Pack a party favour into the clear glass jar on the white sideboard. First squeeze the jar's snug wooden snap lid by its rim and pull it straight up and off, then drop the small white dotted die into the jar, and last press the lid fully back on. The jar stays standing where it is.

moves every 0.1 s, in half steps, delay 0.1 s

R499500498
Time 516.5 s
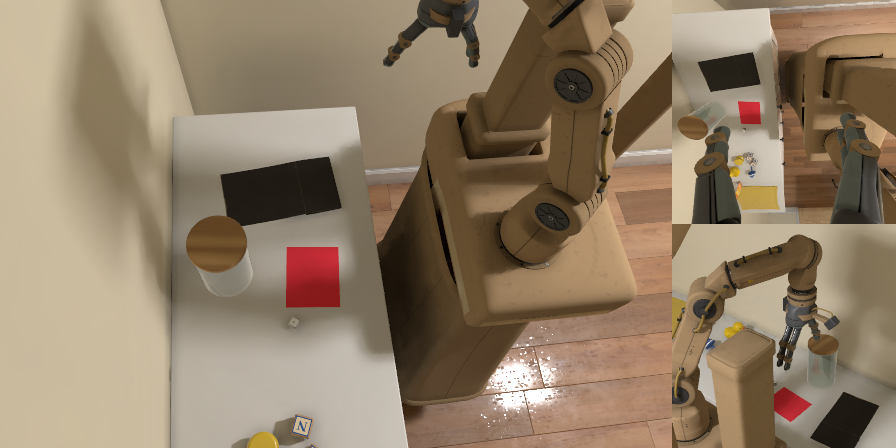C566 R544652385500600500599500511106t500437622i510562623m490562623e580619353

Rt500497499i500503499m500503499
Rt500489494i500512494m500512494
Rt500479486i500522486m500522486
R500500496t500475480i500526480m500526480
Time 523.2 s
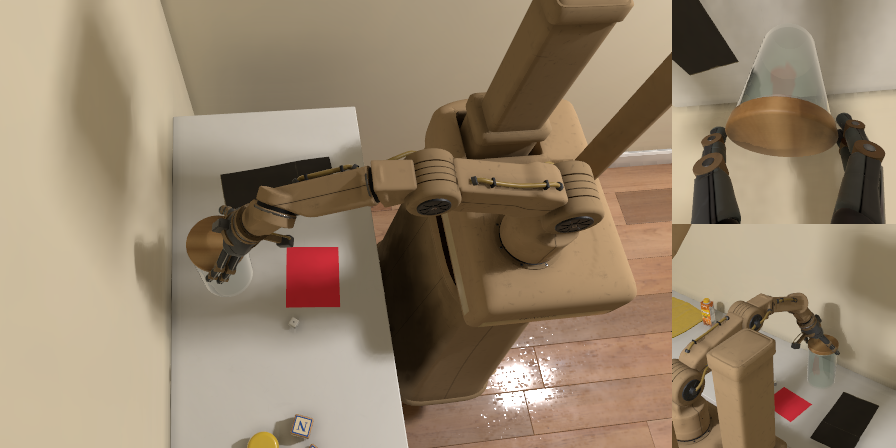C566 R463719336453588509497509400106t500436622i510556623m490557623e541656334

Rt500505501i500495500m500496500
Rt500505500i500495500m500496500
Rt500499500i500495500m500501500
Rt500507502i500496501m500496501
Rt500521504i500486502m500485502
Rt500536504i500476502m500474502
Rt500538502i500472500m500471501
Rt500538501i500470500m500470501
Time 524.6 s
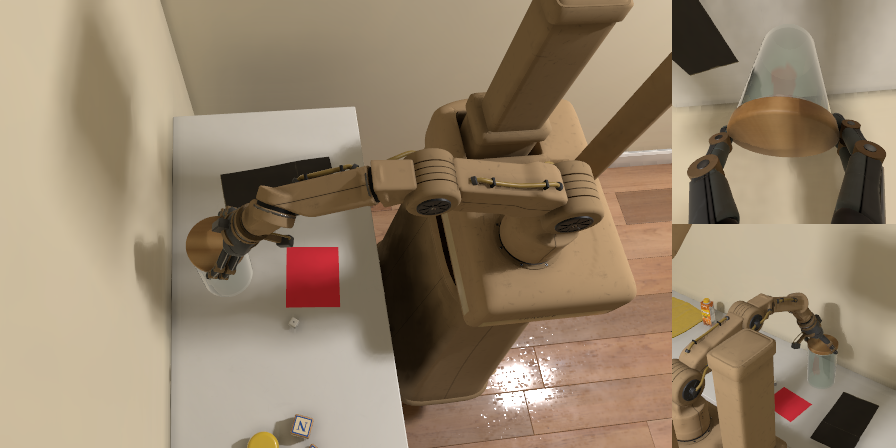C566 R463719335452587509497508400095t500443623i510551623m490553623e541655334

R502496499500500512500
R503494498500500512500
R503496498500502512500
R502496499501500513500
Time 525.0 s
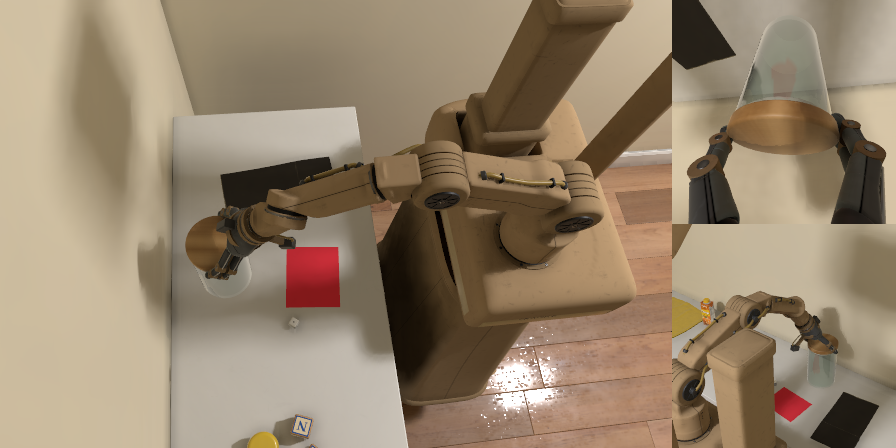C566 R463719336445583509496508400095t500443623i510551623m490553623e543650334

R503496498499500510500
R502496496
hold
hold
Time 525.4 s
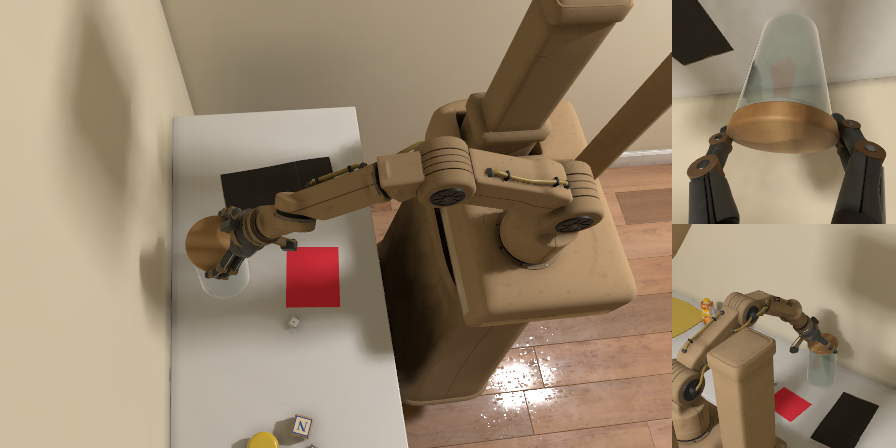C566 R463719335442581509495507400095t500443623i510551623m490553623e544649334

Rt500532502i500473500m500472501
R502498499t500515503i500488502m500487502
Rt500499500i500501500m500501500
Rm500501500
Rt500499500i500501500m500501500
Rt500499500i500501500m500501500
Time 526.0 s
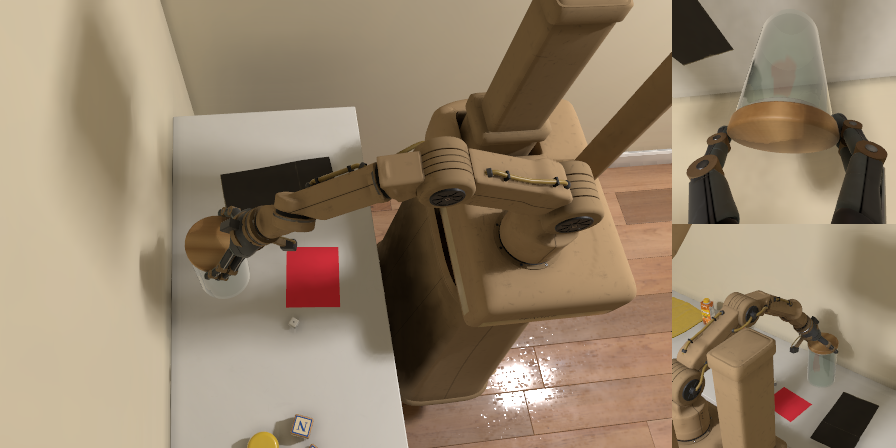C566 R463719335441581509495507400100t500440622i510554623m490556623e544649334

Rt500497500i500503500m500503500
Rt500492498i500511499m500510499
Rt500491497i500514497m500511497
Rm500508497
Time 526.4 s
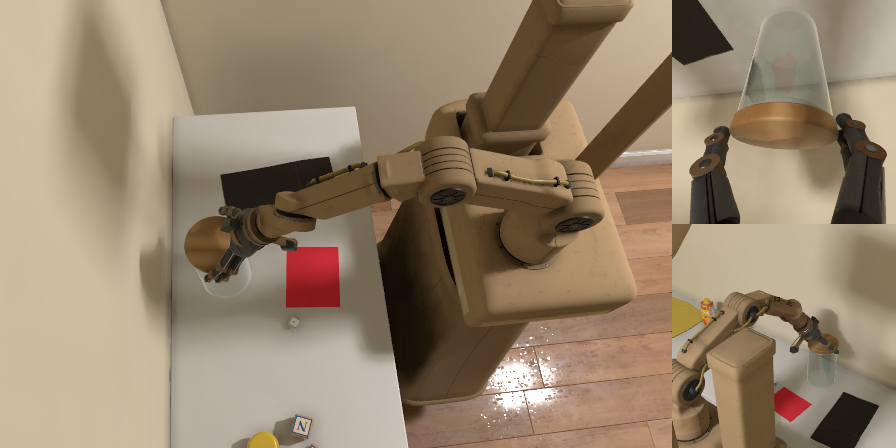C566 R463718335441581509495507400106t500433621i510564622m490565622e544649334

Rt500497498
hold
hold
hold
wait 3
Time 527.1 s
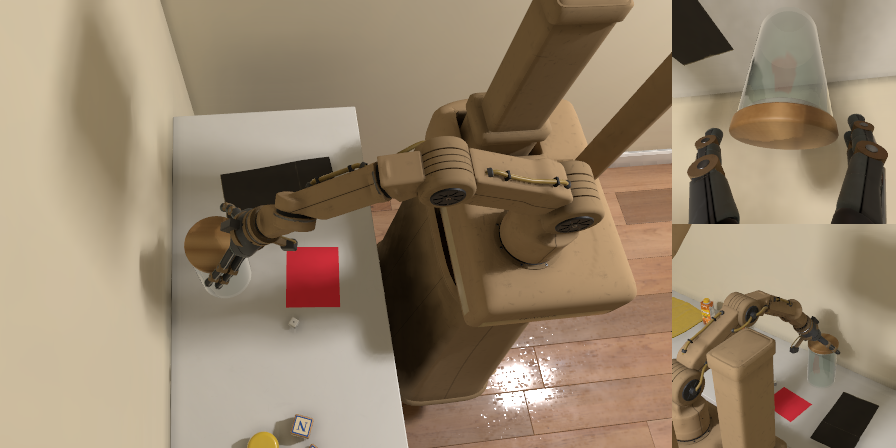C566 R463718335441581509495507400106t500430619i510569620m490568620e544649334

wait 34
R498498501500498496500
R497498502497496490500
R494498501494496490500
R494496501493496488500
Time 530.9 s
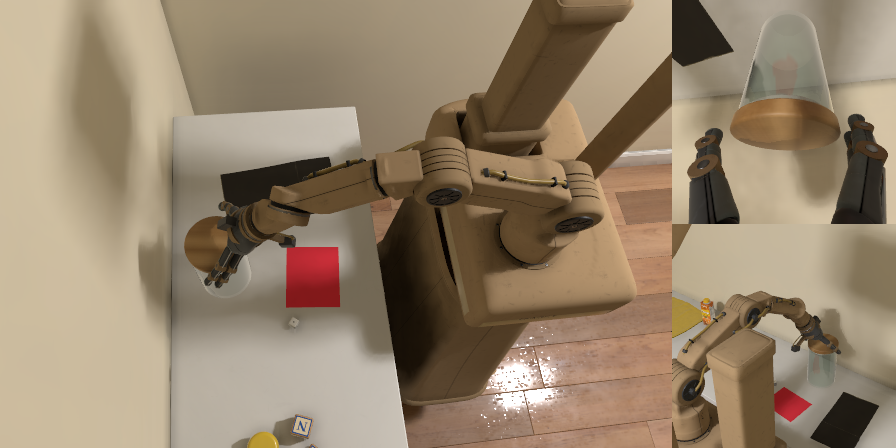C566 R462718336446584505498505400106t500430619i510569620m490568620e543651335

R496496500493496488500
R496498500493496488500
R497498499
R499498498497498499500
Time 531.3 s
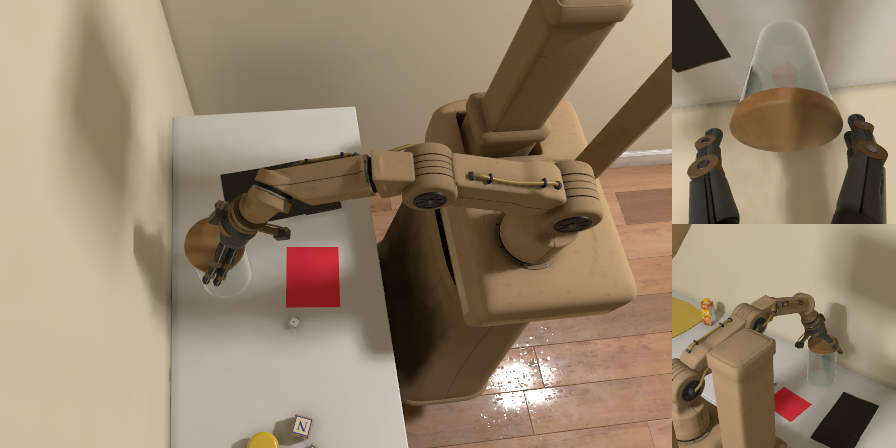C566 R461718336453588500501500400106t500430619i510569620m490568620e540658337

hold
R501500497500500500500
R501500497
hold
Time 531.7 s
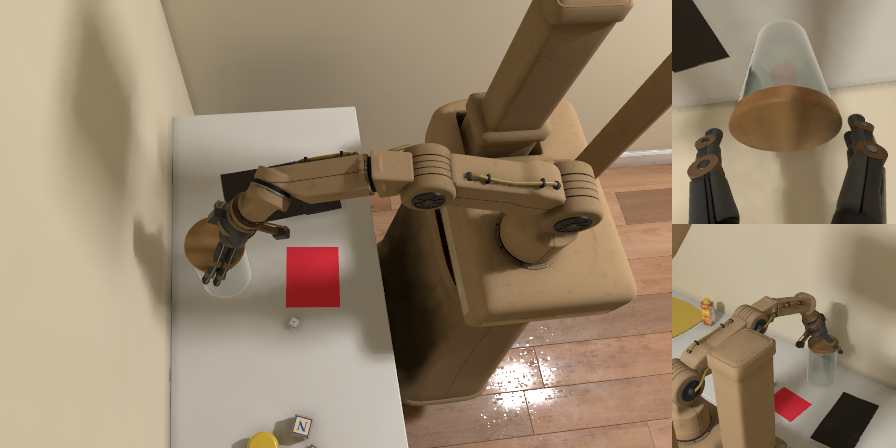C566 R461718336453588499501500400106t500430619i510569620m490568620e540658337

Rt500503502i500496502m500498501
Rt500507504i500493503m500494503
Rt500507503i500493503
Ri500494502m500495502
Ri500495500m500496501
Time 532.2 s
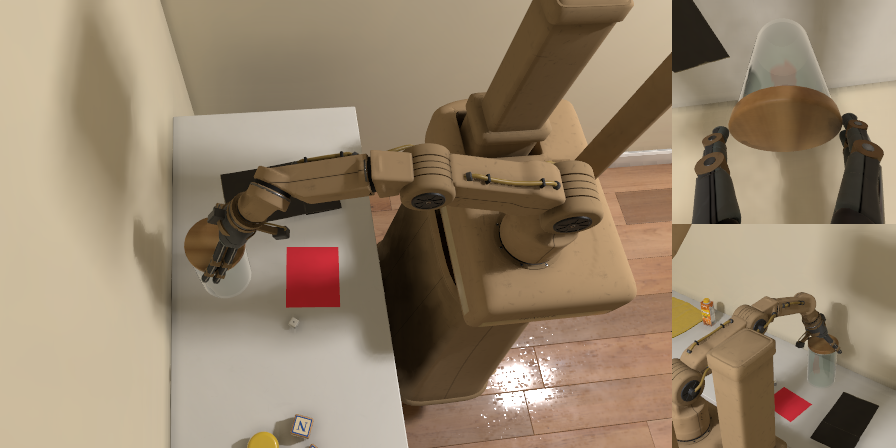C566 R461718336453588499501500400106t500437622i510562623m490563623e540658337

Rt500501500i500495500m500495500
Rt500501500i500496500m500494500
Rt500505500i500499500m500495500
Rt500505500i500501500m500495500
Rt500505500i500501500m500499500
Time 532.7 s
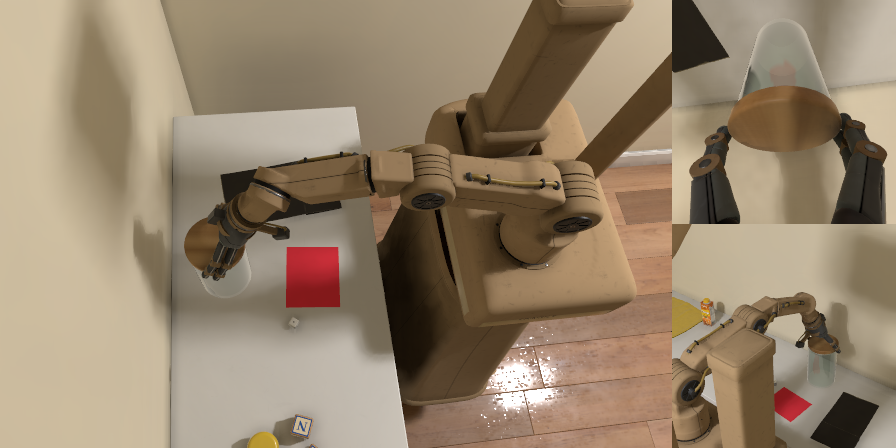C566 R461718336453588499501500400101t500443622i510559623m490557623e540658337

hold
Rt500504502i500494502m500493502
Rt500512503i500487503m500486503
Rt500520503i500482503m500480503
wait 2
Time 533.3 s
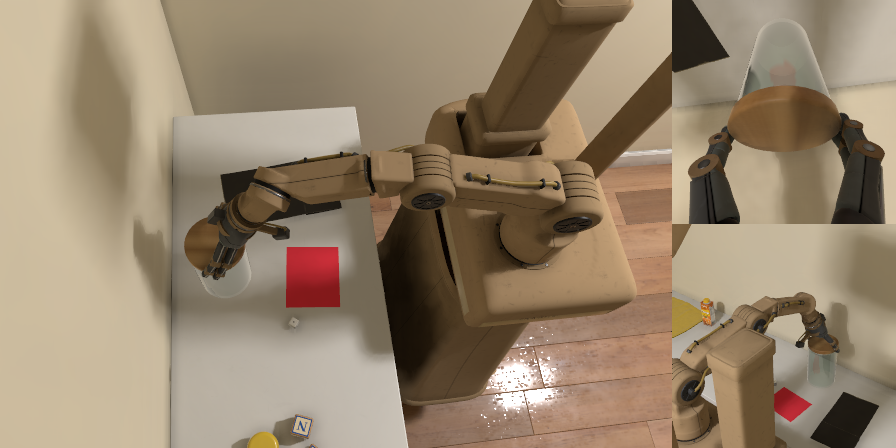C566 R461718336453588499501500400097t500445623i510556624m490555623e540658337

hold
Rt500520502
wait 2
R502484499
R502472499
R503470498
R502474496
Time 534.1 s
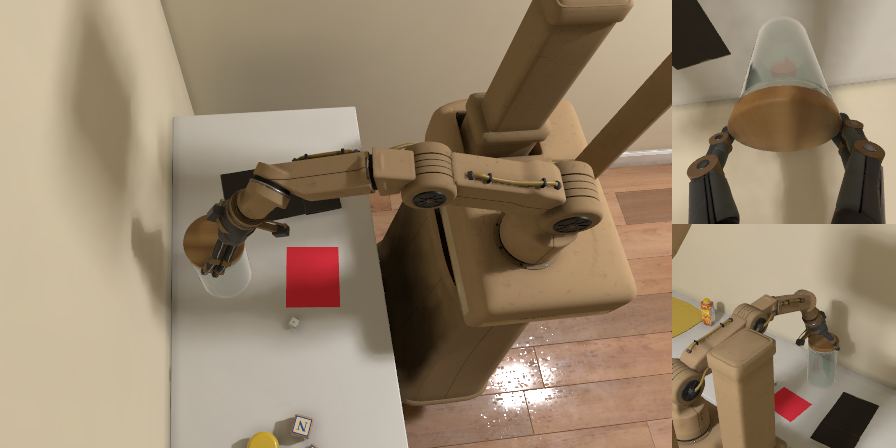C566 R461714336453588499501500400097t500444623i510556624m490555623e541656337

R501484497
R501494497
hold
hold
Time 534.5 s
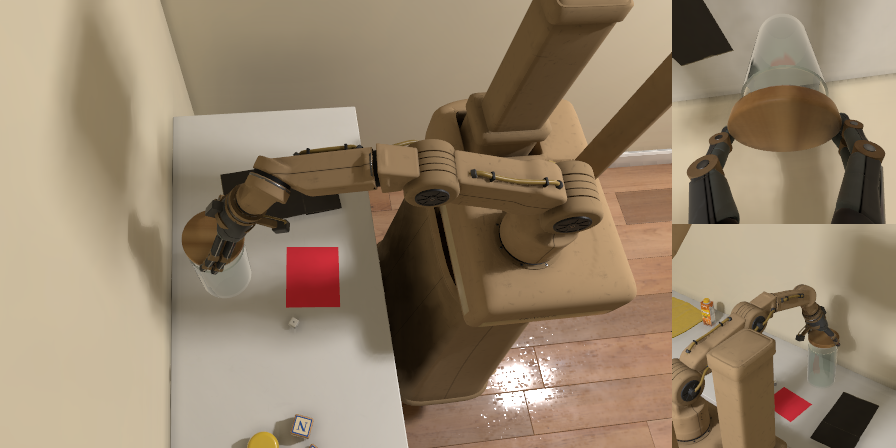C566 R461711336453588499501500400097t500444623i510556624m490555623e541655337

R509500472500494500500
R519502441500488500500
R527502418500482500500
R530502404500478500500
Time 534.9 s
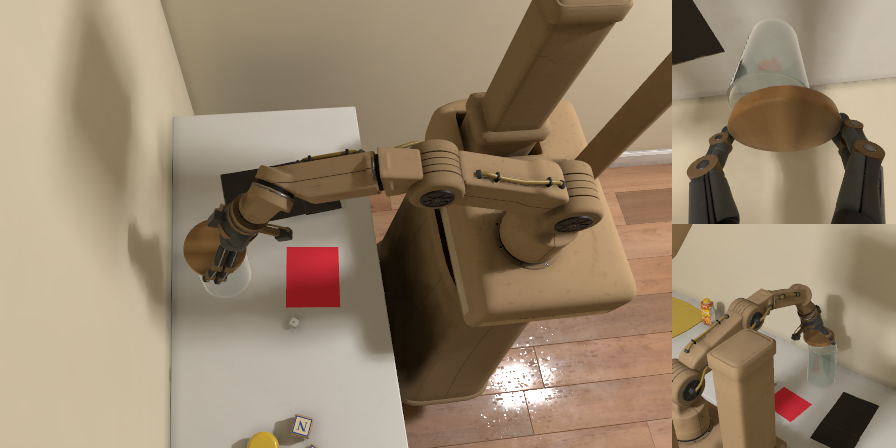C566 R464712328453588496507500400097t500444623i510556624m490555623e543651333

R532502399500476500500
R533504398499476498500
R533514400499476498500
R530528404499476498500
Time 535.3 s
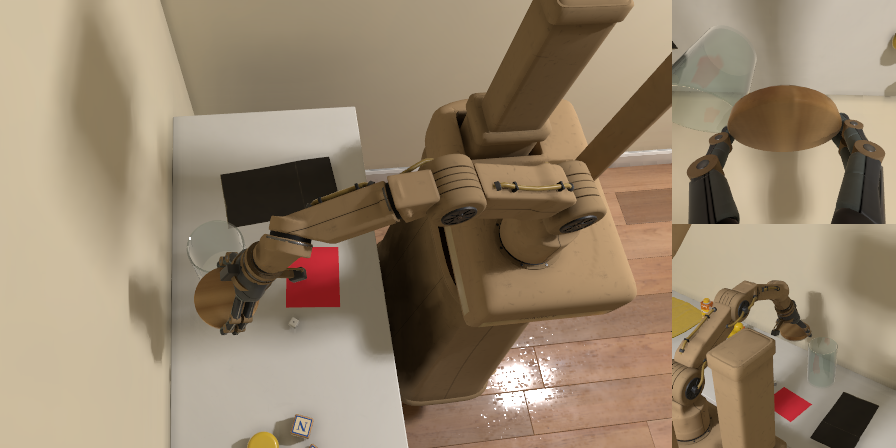C566 R470713305455588488525500403097t500444623i510556624m490555623e546648324

R524556422499482498500
R516580444500486500500
R510596469
R505604488
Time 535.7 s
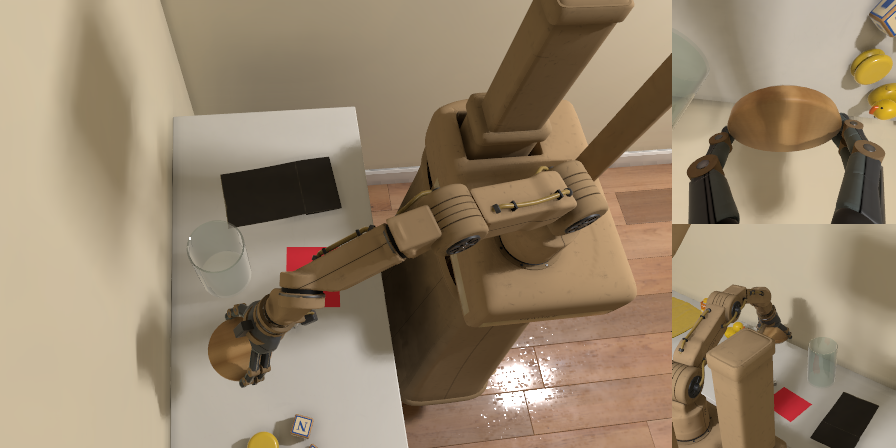C566 R475727290457589483537500407097t500444623i510556624m490555623e545657317

R501604497
R500598500
R500576500
R500550500
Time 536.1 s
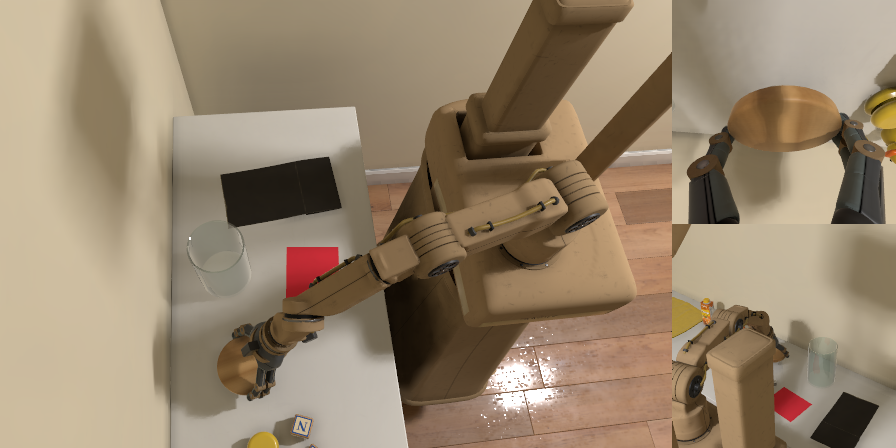C566 R475749289457589483537500407097t500444623i510556624m490555623e543674317

R501526502
R500508500
R502502499
hold
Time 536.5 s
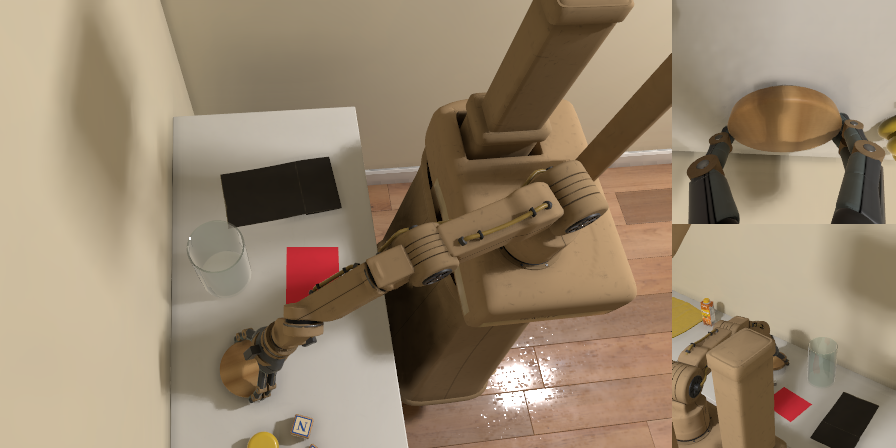C566 R475753290457588483537500407097t500444623i510556624m490555623e543677317

hold
Rt500515502i500489502m500486502
Rt500505501i500496501m500495501
Rt500499500i500501500m500501500
Rt500499500i500501500m500501500
Rt500499500i500502500m500502500
Rt500498500i500502500m500502500
Rt500494500i500505499m500506500
Rt500491498i500508497m500509498
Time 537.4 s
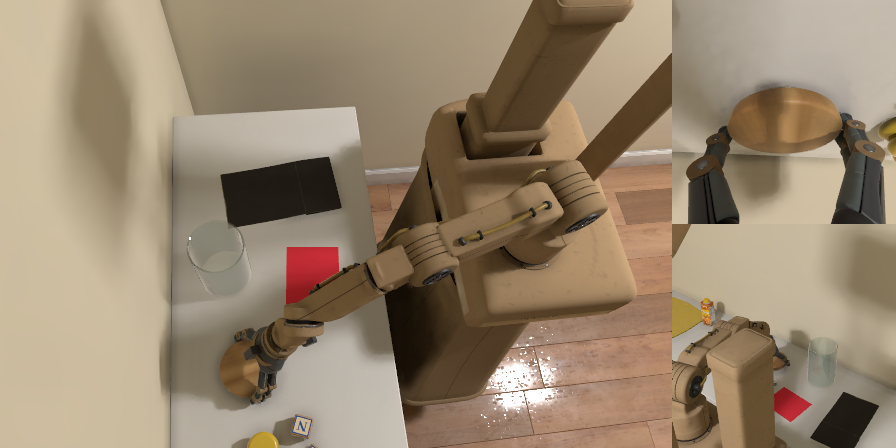C566 R475754290457589483537500407106t500439622i510560623m490560623e543677317

Ri500506498m500507498
hold
hold
Ri500501500
hold
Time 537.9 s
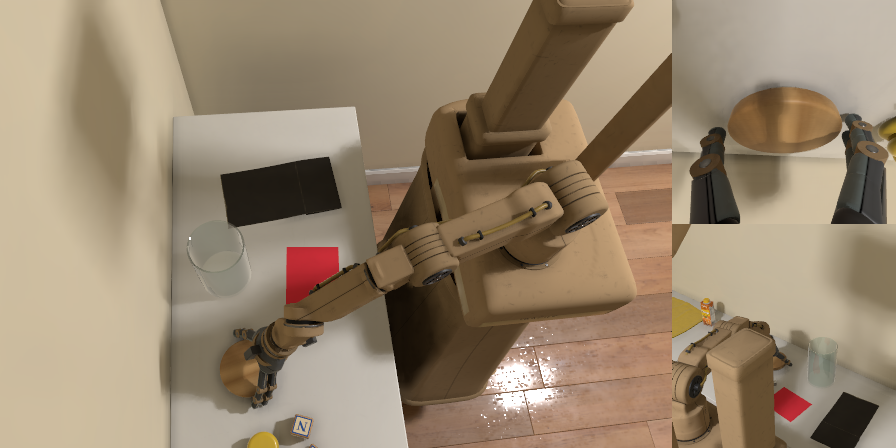C566 R475754290457589483537500407106t500432620i510567621m490567621e543677317

hold
R499496498
R499478498
R502458499
R502452499
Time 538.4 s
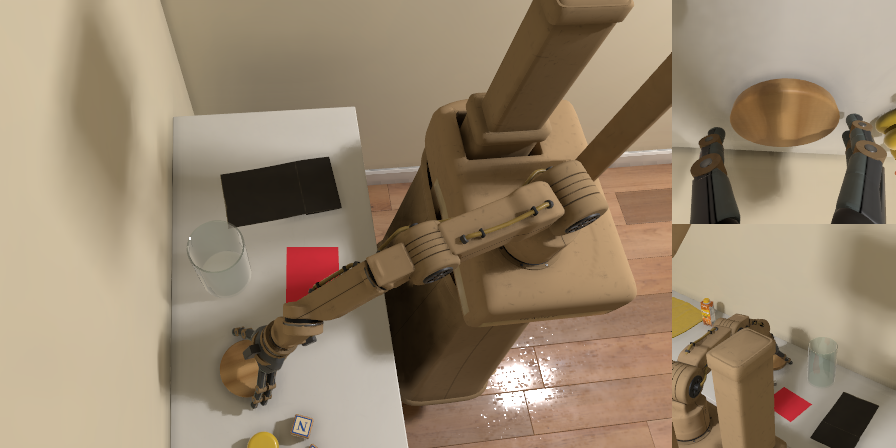C566 R475749290457588483537500407106t500432620i510567621m490567621e543672317

R502460499
R499476498
hold
hold
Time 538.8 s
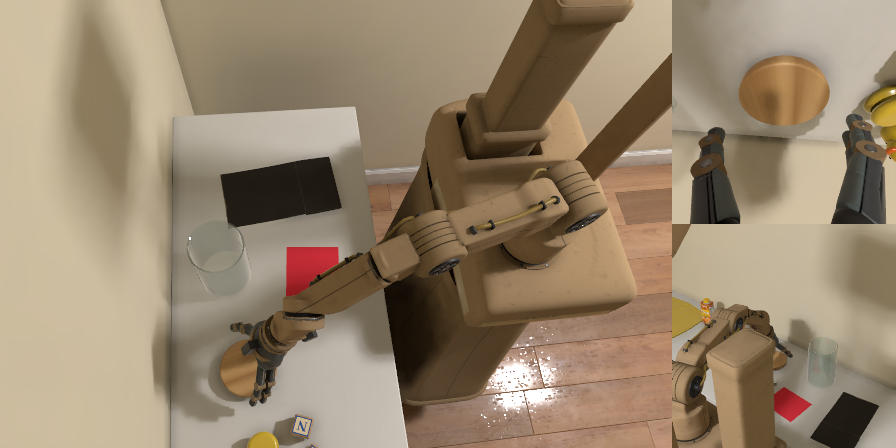C566 R475743290457589483537500407106t500432620i510567621m490567621e543667317

R502500499
hold
hold
R507498505499504494500t500505502i500496502m500497501
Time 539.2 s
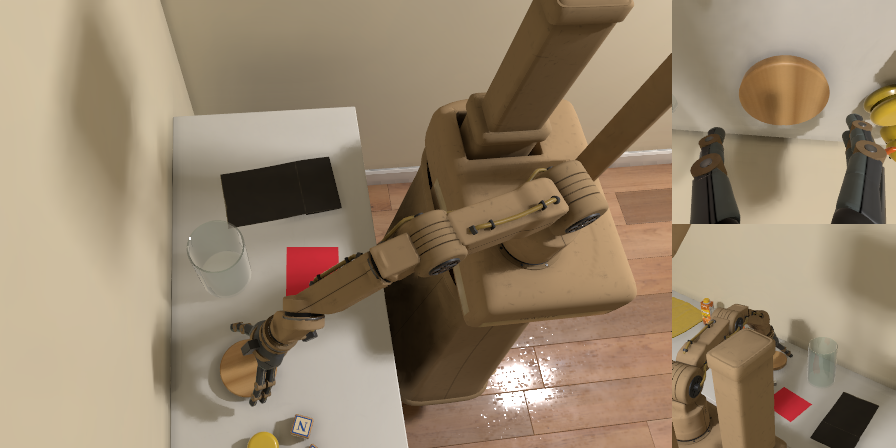C566 R475743290457589483537500407106t500432620i510567621m490567621e543667317

R515494514499512487500t500511502i500490502m500492502
R522492522499518482500t500513502i500487502m500489502
R527492526500522479500t500509501i500490501m500490502
R529490527501524478500t500508500i500489500m500488501
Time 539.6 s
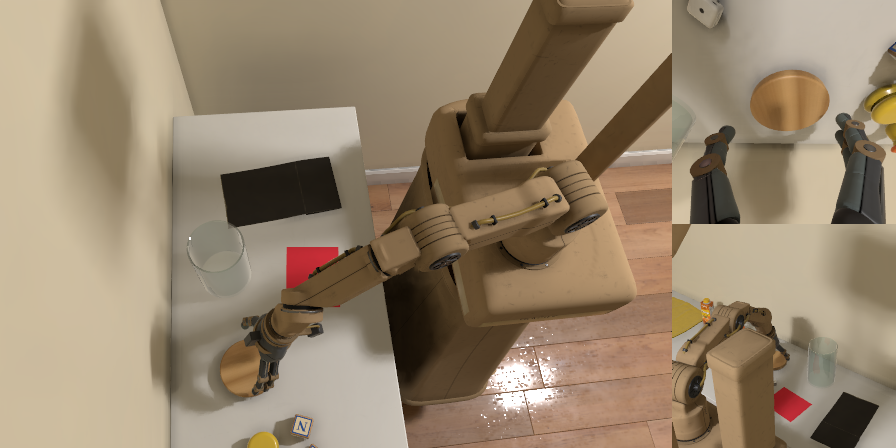C566 R480742294466593486525495403097t500445623i510555623m490557623e543663318

R529490527503526477500t500508500i500489500m500488500
R528492528502526476500i500489500m500489500
R528492528503526477500t500505500i500489500m500489500
R528490528504526479500t500505500i500489500m500488500
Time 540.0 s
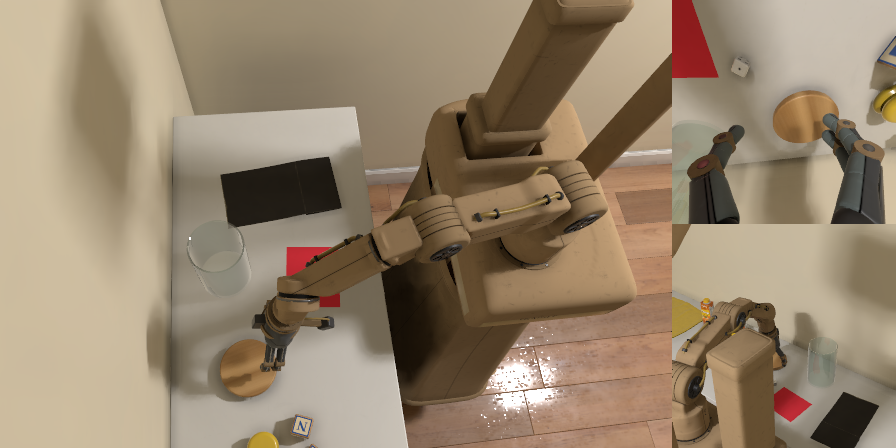C566 R486740301481598493504494400076t500453623i510542623m490543623e543661320

R529490527504524479500t500506500i500489500m500488500
R529492527504524479500t500508500i500488500m500488500
R527492526504524479500t500509500i500489500m500489500
R520494519504520484500t500509500i500495500m500495500
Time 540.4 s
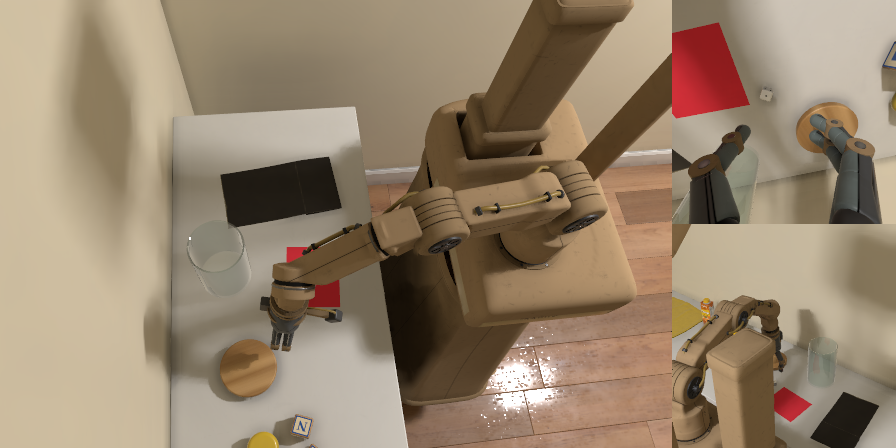C566 R493738307495600498485497401054t500461623i510529623m490530623e542660322

R514496513503514489500t500508500i500496500m500495500
R508498507501508495500t500508500
Rt500501499
R502500499502500499500t500507498i500493498m500493498
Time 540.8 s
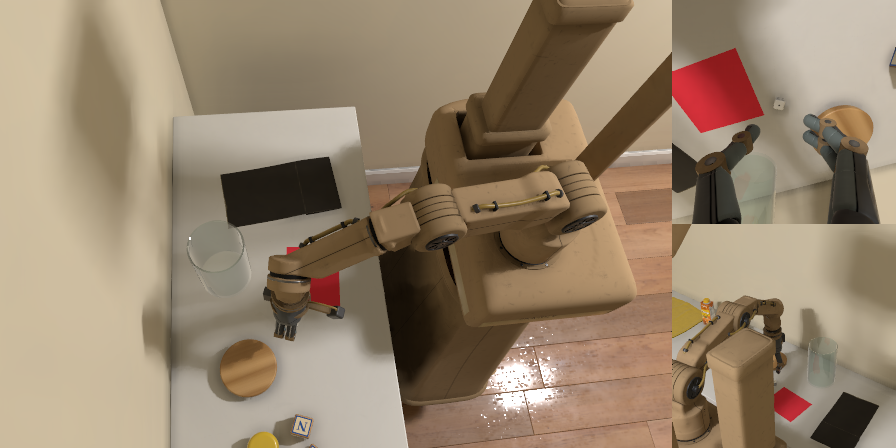C566 R494737310500600499478499403042t500469623i510526623m490525623e542660323

Rt500505500i500499500m500499500
R501500497t500507499i500496499m500496499
R501502497t500501501i500502501m500503501
R501520502
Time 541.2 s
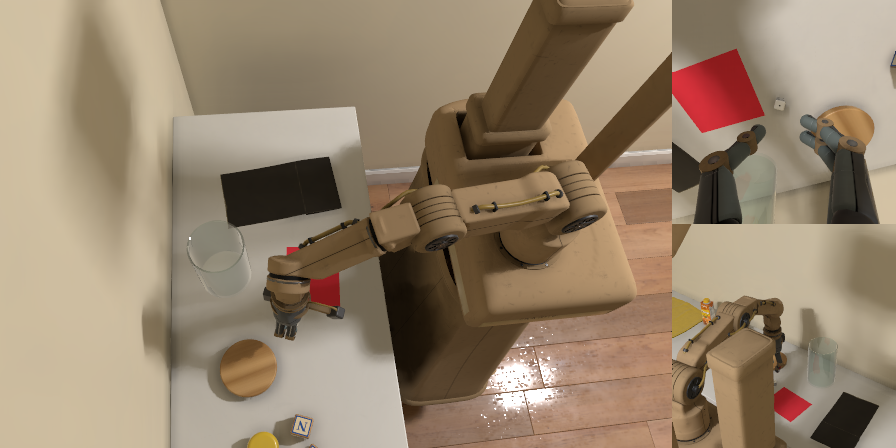C566 R494737309500600500478500403033t500475622i510522623m490522623e542661323

R502538503t500499500
R502546503m500501500
R502548503501500502500i500501500
R501544502
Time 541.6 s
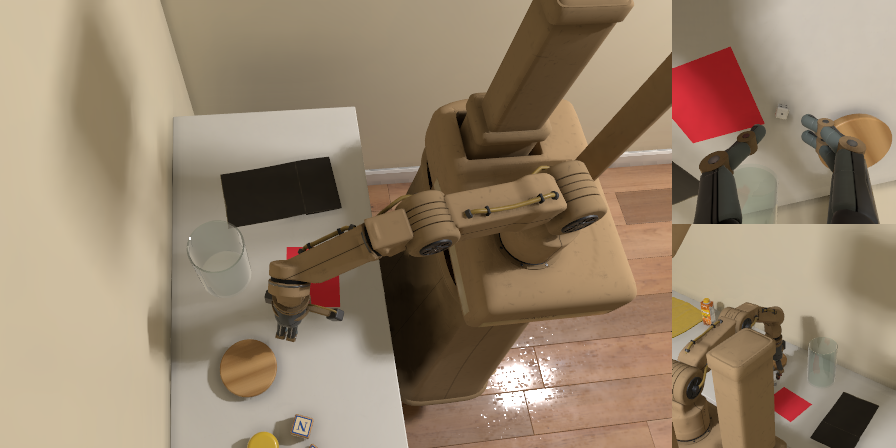C566 R495747311500600500478500402036t500474622i510524623m490525623e541667323

R502538499
R502530499
R500524500
R499512498
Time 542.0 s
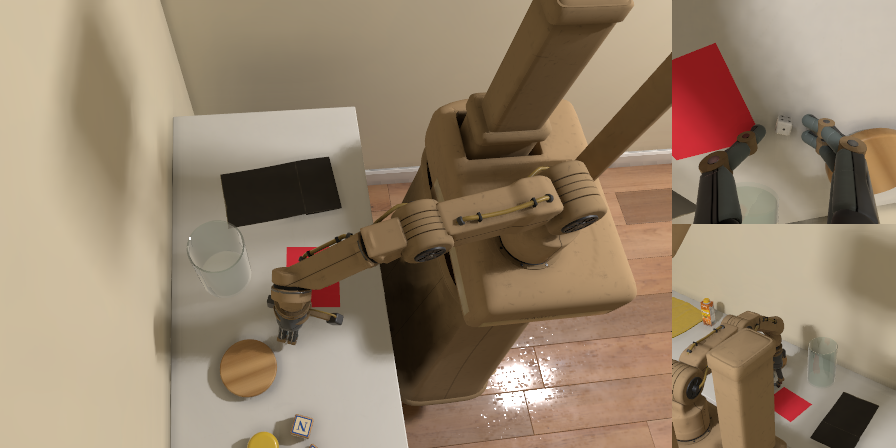C566 R495754311500600500478500403036t500474622i510525623m490525623e541673323

hold
R501500497
hold
Rt500502501i500497500m500497500
Rt500508501i500491500m500491500
Rt500512500i500487500m500488500
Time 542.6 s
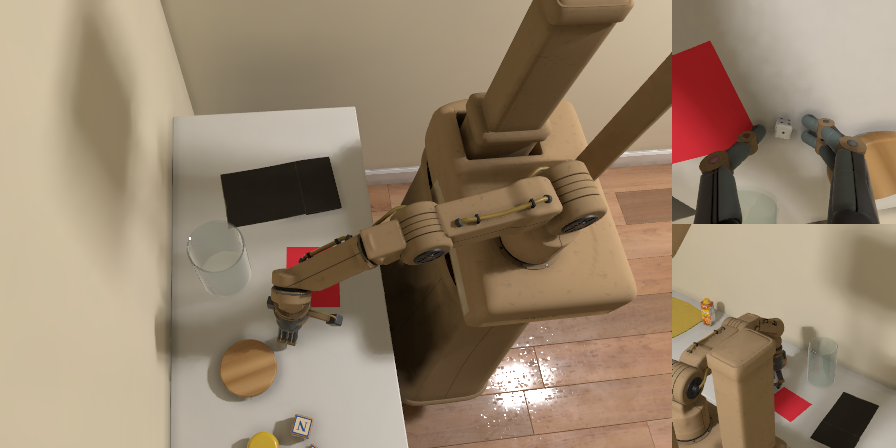C566 R495755311500600500478500402031t500476623i510522623m490522623e541673323

Ri500491500m500492500
Rt500505499i500496499m500496499
Rt500502500i500497500m500498500
Rt500502499i500497499m500498499
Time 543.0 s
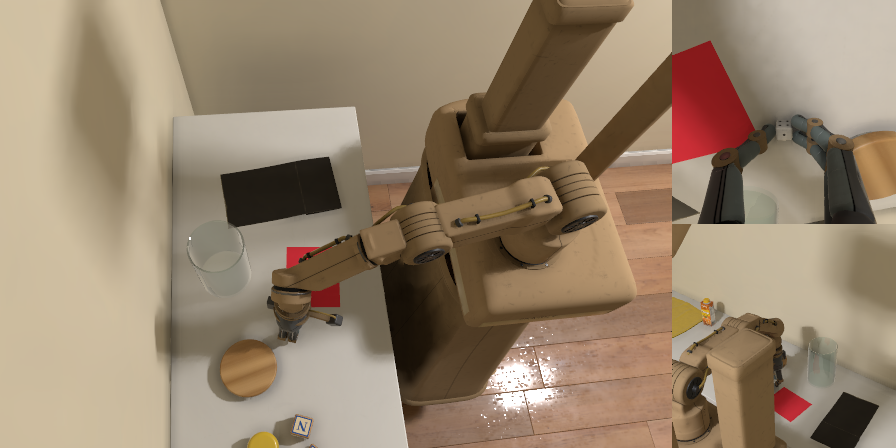C566 R495755311500600500478500402014t500485622i510514623m490514623e541673323

Rt500506498i500494498m500495499
R502496499t500510496i500492497m500492497
R500474500
R499450498i500494498
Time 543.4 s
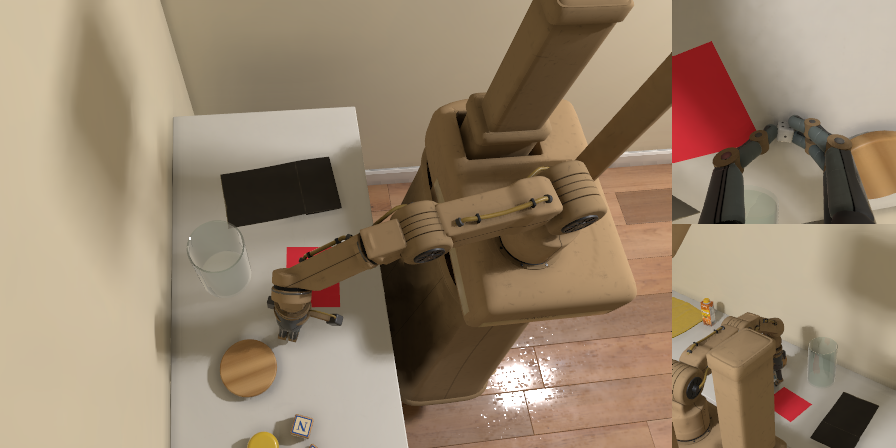C566 R495752311500600500478500402008t500488621i510508622m490513623e541671323

R501444497t500508497i500497499m500491497
R503450498m500490496
R503472498t500508497
Rt500508497m500489496
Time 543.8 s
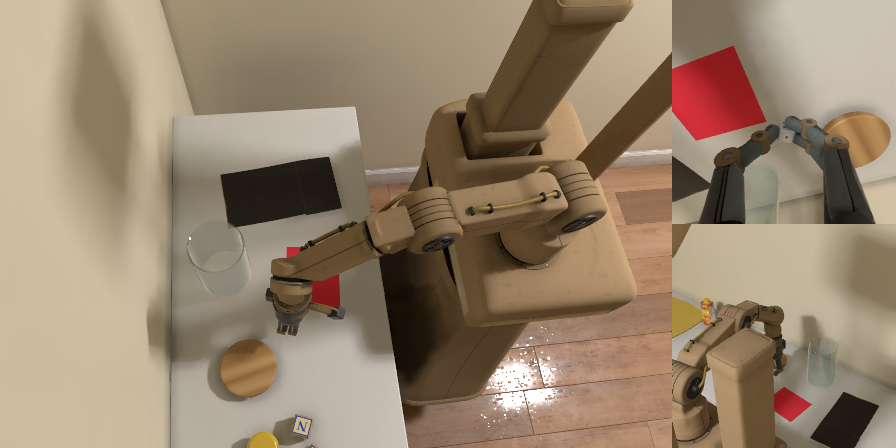C566 R495742311500600500478500402007t500489621i510507621m490513623e541662323

hold
hold
R500472500
R498444501
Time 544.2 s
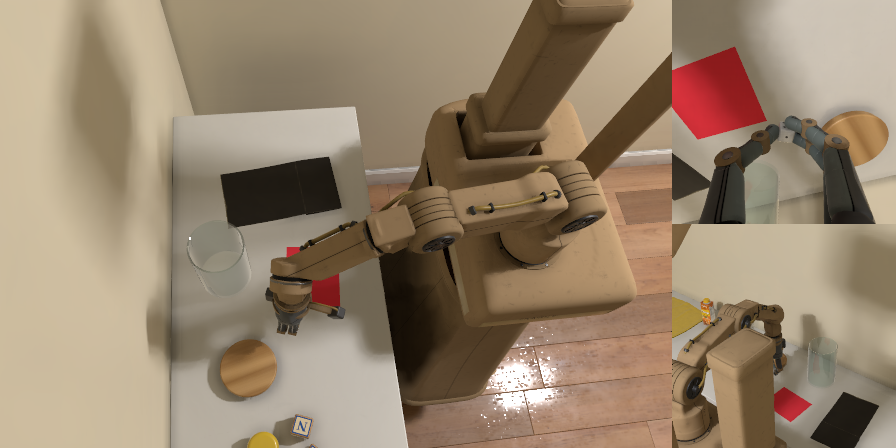C566 R495740311500600500478500402007t500489621i510507621m490513623e542660323

R490424506499498505500
R478414515499496510500
R463418528497494515500
R446432538499490522500
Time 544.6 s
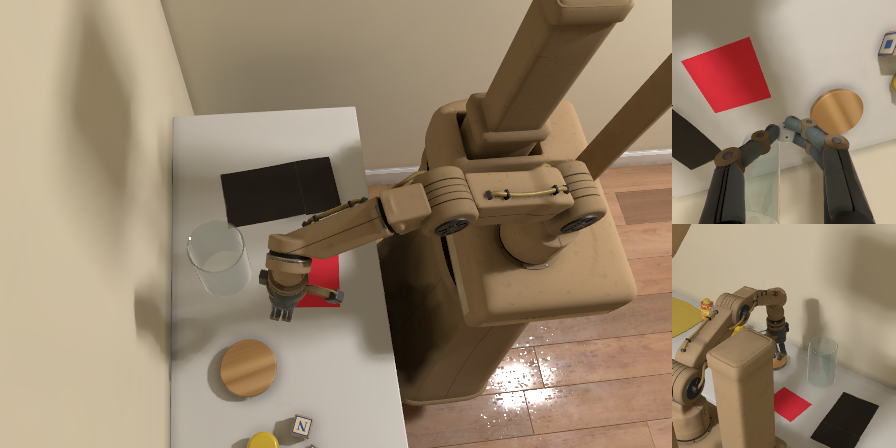C566 R490722315492600498481497402007t500489621i510507621m490513623e544651327

R435450547499488526500
R428464551501486530500
R426472552505486532500
R425476550507486533500
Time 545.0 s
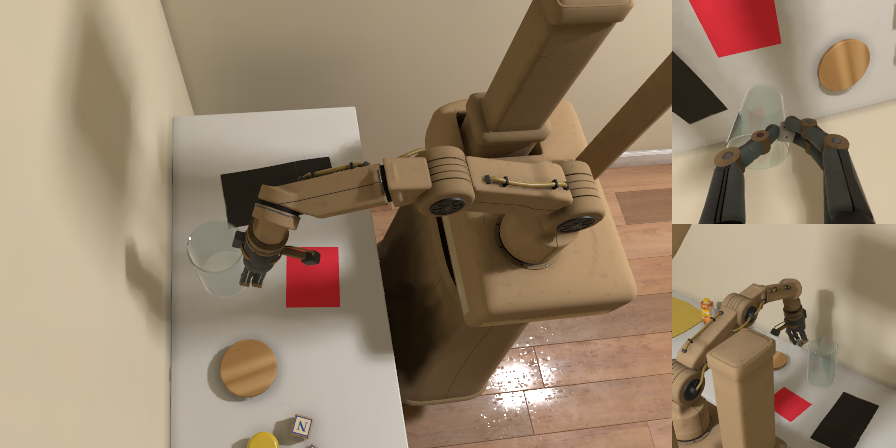C566 R474713326472596497492494400007t500489621i510507621m490513623e543651333

R427478549509486532500
R434488545511486531500
R459518526507492519500
R485548506
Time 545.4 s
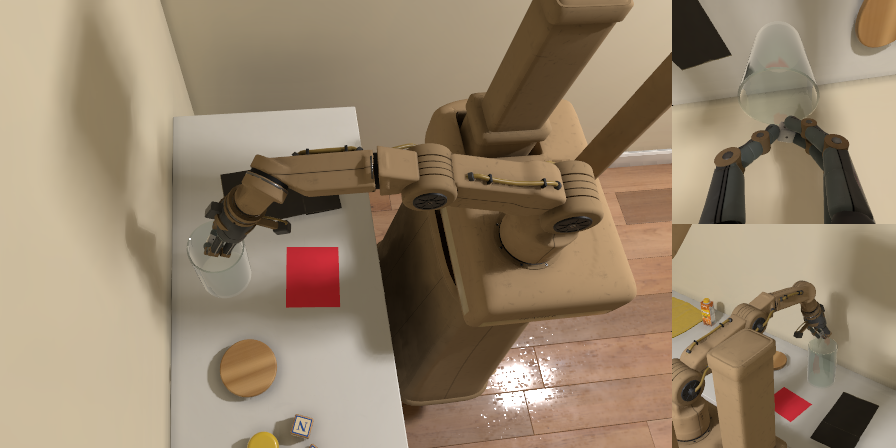C566 R461712336454589498502499400006t500489621i510507621m490513623e540659337

R496554498502500503500
R499544498
R501524497i500499500m500488495
hold
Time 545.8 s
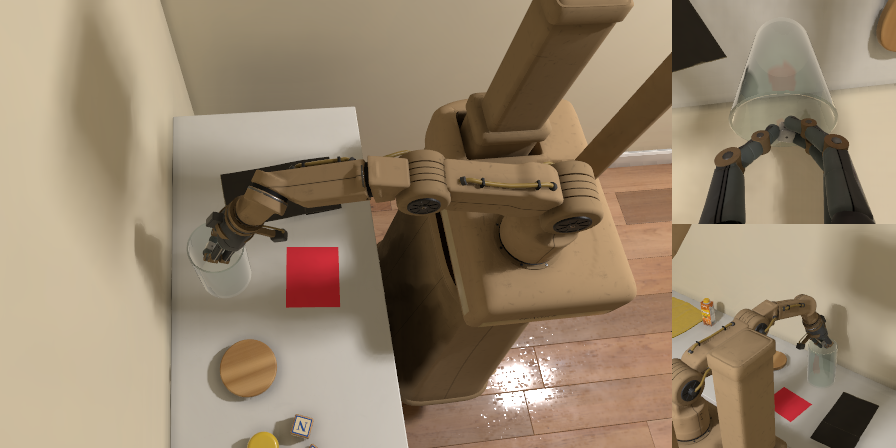C566 R460721336453588499502500400006t500489621i510507621m490513623e539662337

hold
hold
Rt500504499m500494498
Rt500501500i500500499m500499500
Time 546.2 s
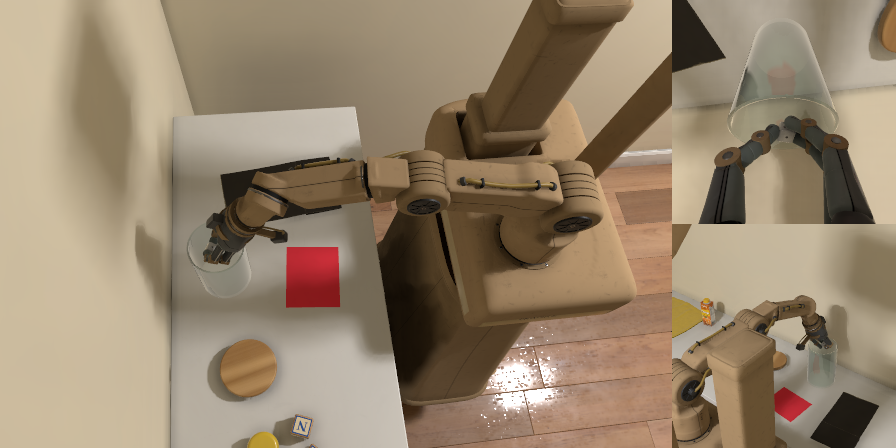C566 R460721336453588499502500400007t500489621i510507622m490513623e539662337

Rt500499500i500501500m500501500
Rt500499500i500502500m500502500
Rt500498499i500503500m500502499
Rt500497500i500504501m500502500
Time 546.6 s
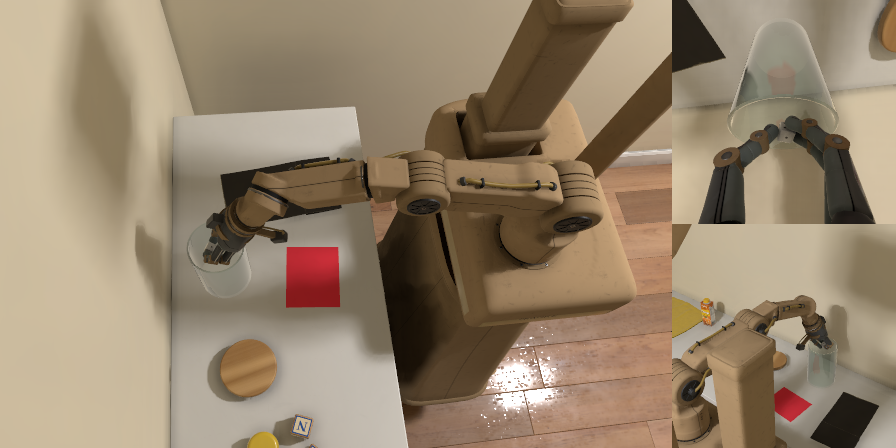C566 R460721336453588499502500400010t500487621i510509621m490515623e539662337

Rt500492500i500511501m500507500
Rm500506501
Rt500494501i500509501m500504500
hold
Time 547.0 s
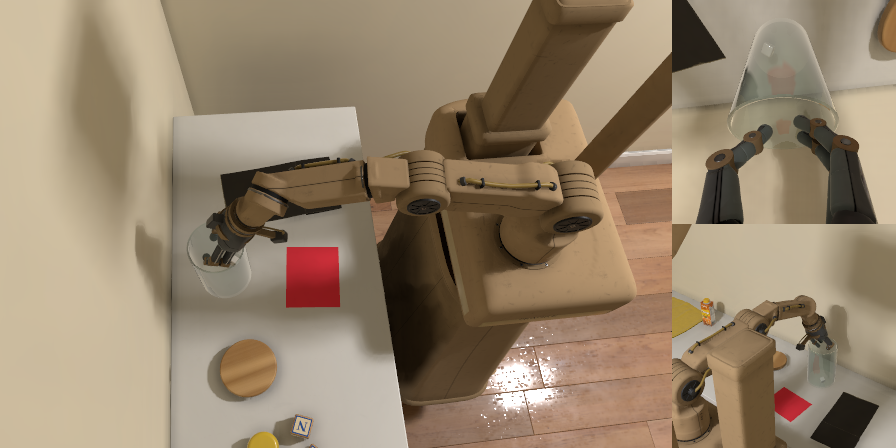C566 R460721336453588499502500400025t500480622i510518622m490521623e539662337

R502488499
R502468499t500499500
R502456499
R501456497
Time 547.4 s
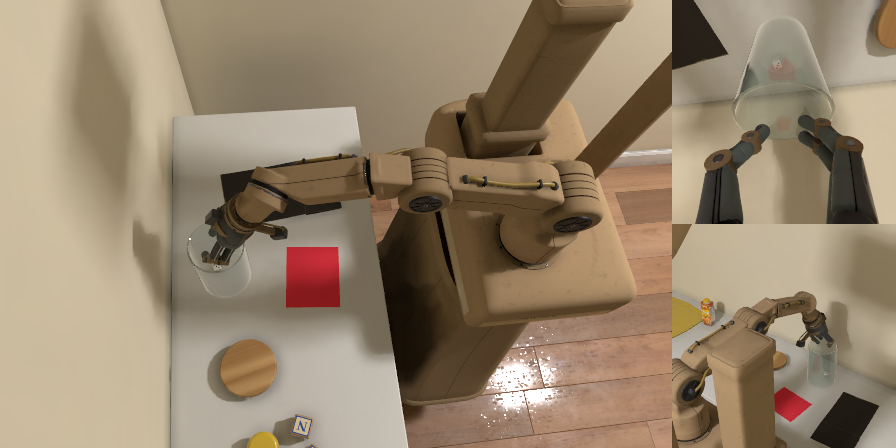C566 R460715336453588499502500400028t500478622i510521623m490521623e540659337

R501468497
hold
hold
hold
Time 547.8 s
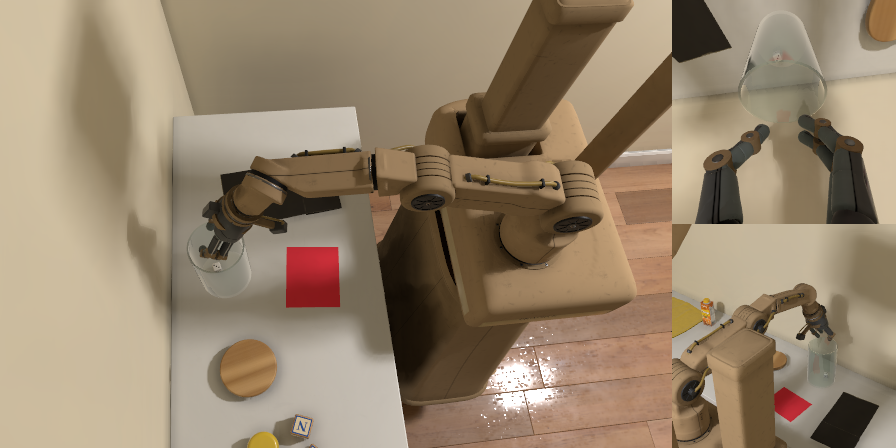C566 R460711336453588499502500400028t500478622i510521623m490521623e540659337

R510500473500494500500t500494500i500506500m500506500
R519500445500488500500t500488500i500512500m500512500
R528502424500484500500t500484500i500516500m500516500
R531504410500480500500t500482500i500518500m500518500
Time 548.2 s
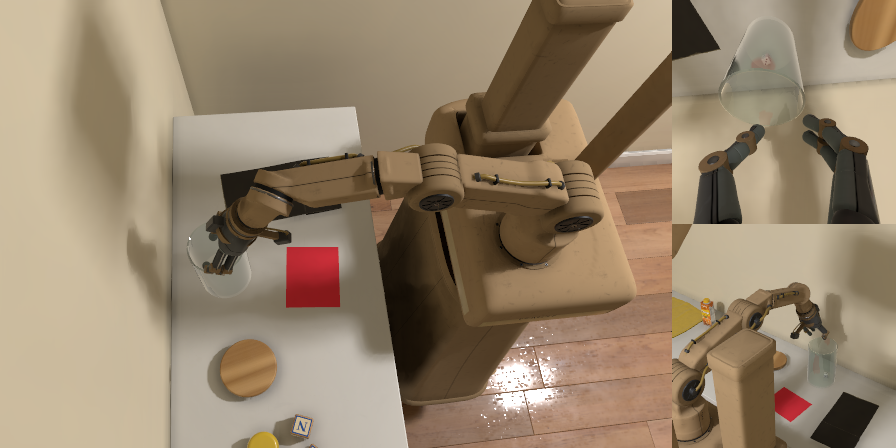C566 R463711325453588495510500400048t500468622i510530623m490530623e543652333

R533504405500478500500t500482500i500519500m500519500
R534504402499478498500t500482500i500519500m500519500
R534510402499478498500t500481500i500516500m500516500
R532522408499478498500t500483498i500516498m500516498
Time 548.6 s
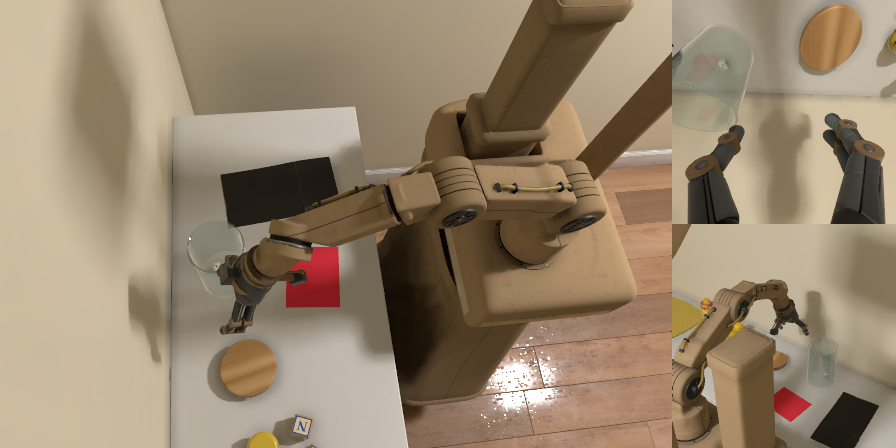C566 R471713304454588488526501403093t500446623i510553624m490553624e546648324

R529544421499480498500t500486497i500517496m500517496
R521568437498484501500t500490496
R514586460t500492497m500507497
R508592482499496498500t500496498
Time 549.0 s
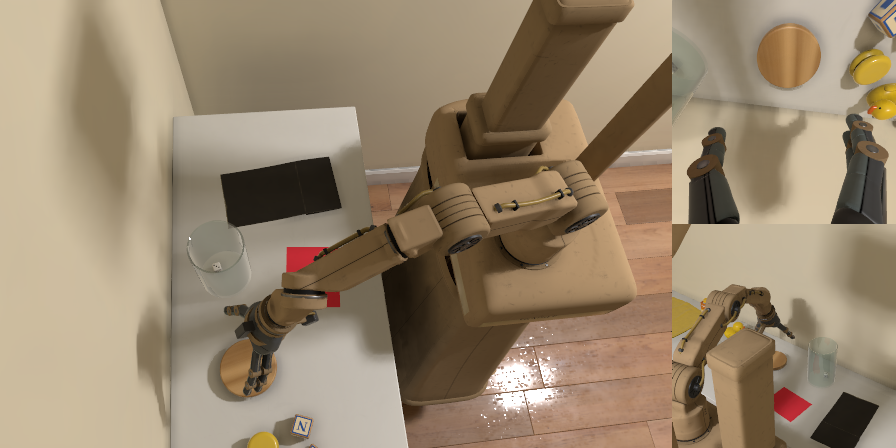C566 R475727290456588483537500407106t500430619i510569620m490569620e545654318

R503578494t500499499
R501554497
R500528500
hold
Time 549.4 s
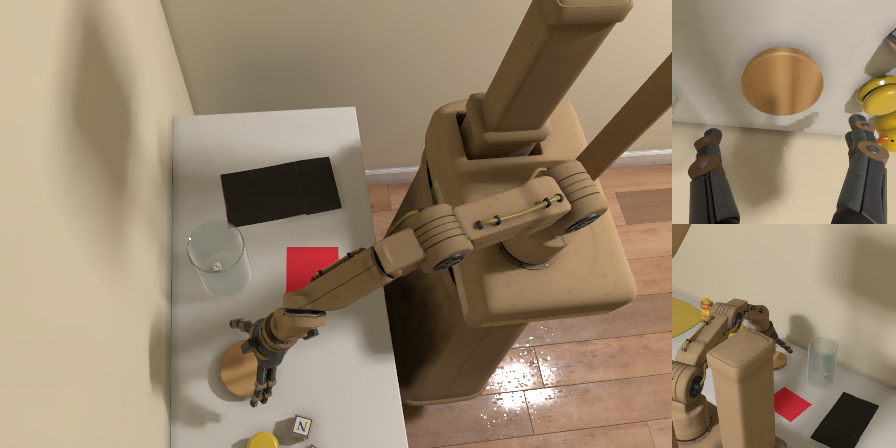C566 R476740289457589482537500407106t500430618i510569620m490569619e543663317

hold
hold
R501518497
R501536497501500502500
R501544497
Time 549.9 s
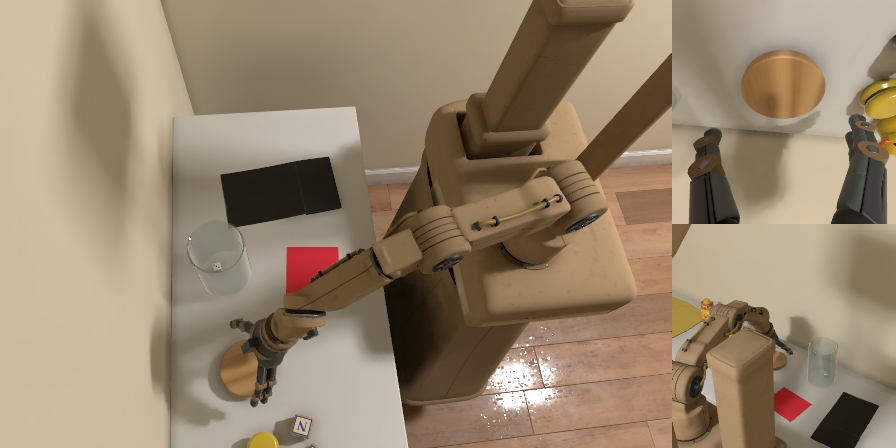C566 R476742289457588482537500407106t500430618i510569620m490569619e543667317

R499546498
R500542500
R500534500
R501520497
